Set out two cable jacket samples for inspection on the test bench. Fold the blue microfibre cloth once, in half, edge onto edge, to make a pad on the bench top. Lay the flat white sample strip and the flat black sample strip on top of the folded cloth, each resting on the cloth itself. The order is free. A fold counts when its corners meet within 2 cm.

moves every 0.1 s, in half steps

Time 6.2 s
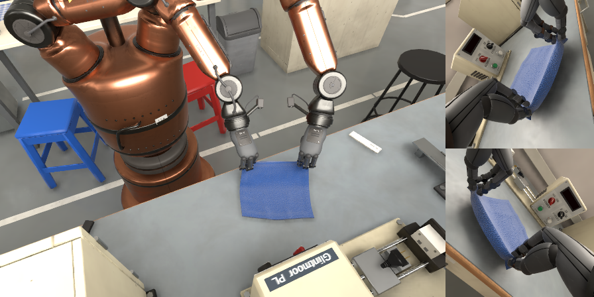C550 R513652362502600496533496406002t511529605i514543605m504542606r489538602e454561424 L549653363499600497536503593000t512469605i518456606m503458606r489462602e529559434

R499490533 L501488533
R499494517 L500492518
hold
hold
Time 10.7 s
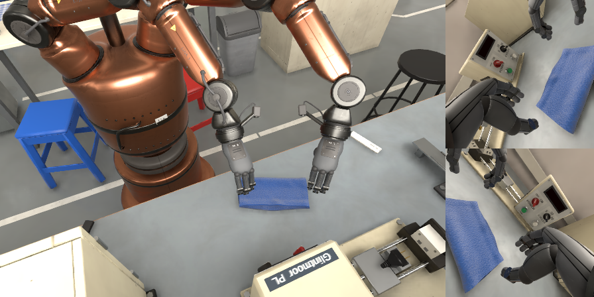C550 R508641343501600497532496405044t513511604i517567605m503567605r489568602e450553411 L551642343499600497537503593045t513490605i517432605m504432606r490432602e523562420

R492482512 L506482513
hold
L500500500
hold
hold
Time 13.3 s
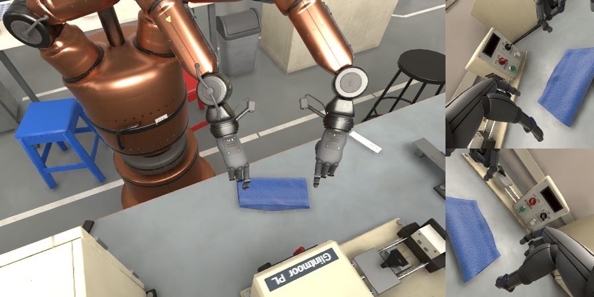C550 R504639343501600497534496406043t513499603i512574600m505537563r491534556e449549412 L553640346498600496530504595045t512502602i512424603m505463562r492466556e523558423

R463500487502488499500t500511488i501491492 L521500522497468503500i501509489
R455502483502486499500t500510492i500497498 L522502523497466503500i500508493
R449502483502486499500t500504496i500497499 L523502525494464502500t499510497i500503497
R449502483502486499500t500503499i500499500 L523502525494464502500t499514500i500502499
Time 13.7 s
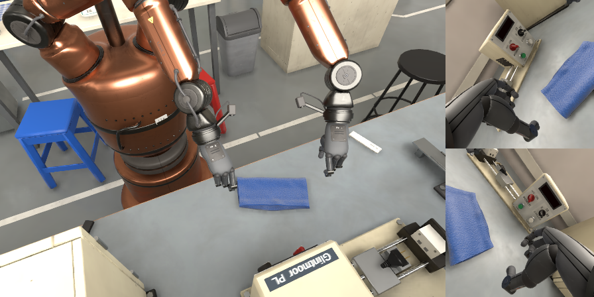C550 R495639340502600498543497410027t513512591i513566592m505537563r491533556e445543407 L558640350497600493505507600034t513495601i513434592m505463562r492466556e525554429

R446502483503484500500t500502499 L525502526497464503500t500502502i501503499r500500499
R445500481503484500500t500505499i500497499m500500498r500500499 L523500525497464503500t500497495i500502500
R445502481502484499500t500501500i500498500m500500499r500501500 L522502523495464504500t500487486
R448502481502484499500i500501500 L523502525495464504500t500489487
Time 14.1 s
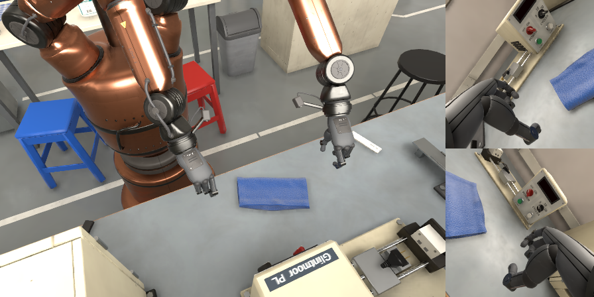C550 R483640336503600500554498416023t513515590i513564591m505537561r491534555e438537399 L564641356497599489477510597033t514495599i513435592m505463562r492466555e527551435

R448502481503484500500i500501500m500500501r500500501 L523502525497464503500t499493495i500501500
R446502483504484499500i500501500e458482454 L523502525497464503500t500499503i501505499m500500499r500500499
R445502481503484497500e457486455 L522500523495464504500t500498499i500500499m500501500r500500501
R447502484502484499500e452488452 L523500525495464504500i500498500r500500501
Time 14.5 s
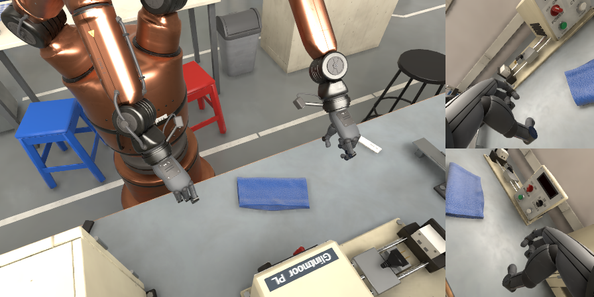C550 R472641332504600502564499423025t513514591i513565591m505537562r491534556e429534389 L569641361498599486451511586025t513489595i514438591m505463562r492466555e528549439

R448502481502484499500e445488450 L523502525497464503500m500500501
R446502480502486499500 L522502523497464503500t500499498
R446502483503486500500 L522502523497464503500
R449502483504484499500 L523502525495464504500
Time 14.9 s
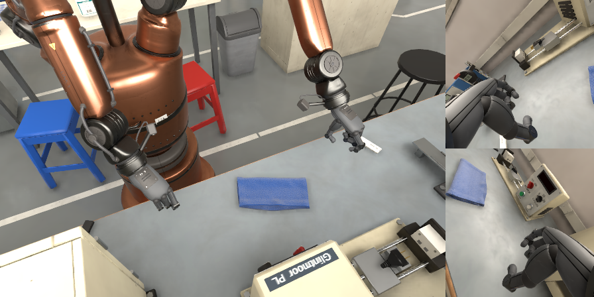C550 R460641328504600503572500431025t513514591i513565591m505537562r491534556e417532378 L574642366500599483429512569024t513486591i513435591m505463563r492466556e528549442

R446502480503484497500 L522502523495464504500
R446502480502484499500 L522502523497464503500e505506512
R446502483502484499500e431504464 L523502525497464503500
R449502483503484500500e433506467 L523502525497466503500
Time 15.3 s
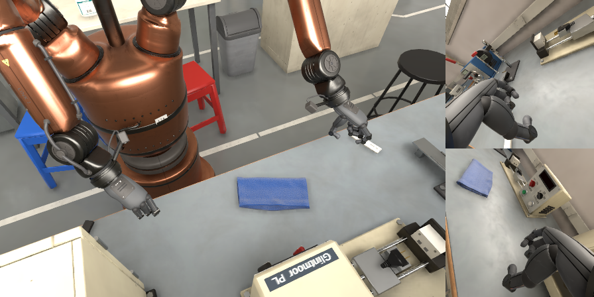C550 R448642324504600505580500440025t513514591i513565591m505537562r491534556e401532369 L580643371502598481412511547024t513486590i513435591m505463563r492466556e529550445

R448502481504484499500e440508472 L523502525497464503500
R446502480503484497500e455508481 L524502522495464504500
R446502483502484499500 L524502522495464504500
R446502483502484499500 L523502525497464503500
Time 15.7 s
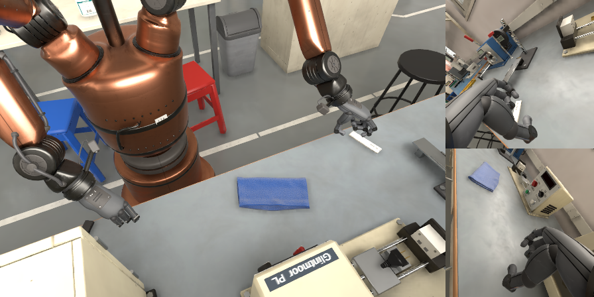C550 R436642320504600508587500450025t513514591i513565591m505537562r491534556e391534364 L585643376505598479403510521024t513486590i513435591m505463563r492466556e530551444

R448502481502484499500 L523502525497464503500
R448504481503484500500 L522502523497464503500
R448502481503484500500 L522502523497464503500
R448502481502484499500 L522502523497464503500
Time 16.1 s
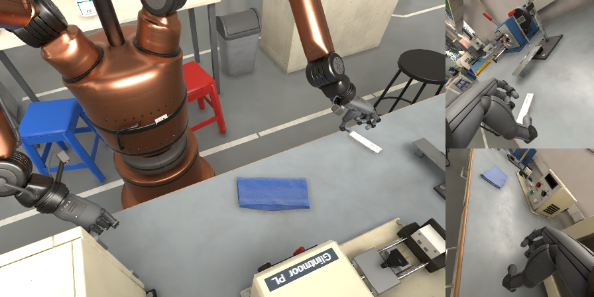C550 R425643316503599510592501462025t513514591i513565591m505537562r491534556e387536362 L590644382509597478401507493024t513486590i513435591m505463563r492466556e530553442

R448502481502486499500 L524500522497464503500
R446502480502484499500 L522500523497464503500
R448502481502484499500 L523502525495464504500
R450502484502486499500 L525502523495464504500
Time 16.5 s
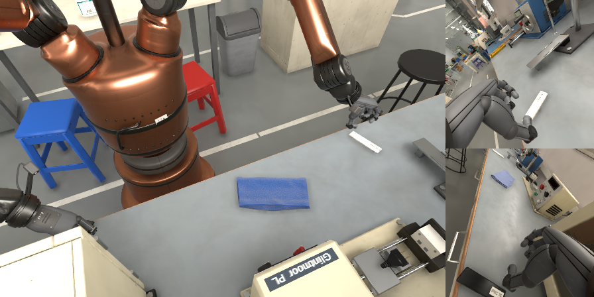C550 R413644312503599512596500473025t513514591i513565591m505537562r491534556e383540359 L596645387512597478406504466024t513486590i513435591m505463563r492466556e530556440

R453502485502486499500 L524502522497464503500
R459502485502488499500 L521502522497466503500
R467502489502490499500 L520500520497468503500
R475500492500492500500 L517500517498474501500
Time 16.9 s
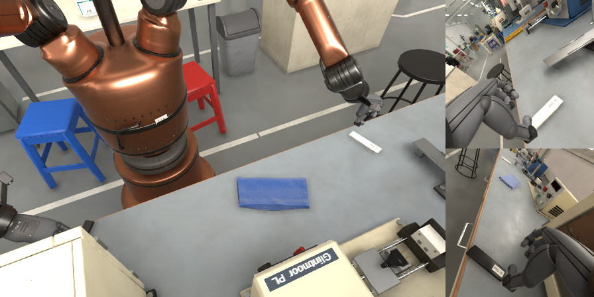C550 R404644309503599513598500482025t513514591i513565591m505537562r491534556e380544357 L601645391515597480418501443024t513486590i513435591m505463563r492466556e531560438

R479500494501494502500 L513500512498482501500
R489500496 L505502506498490501500
hold
hold
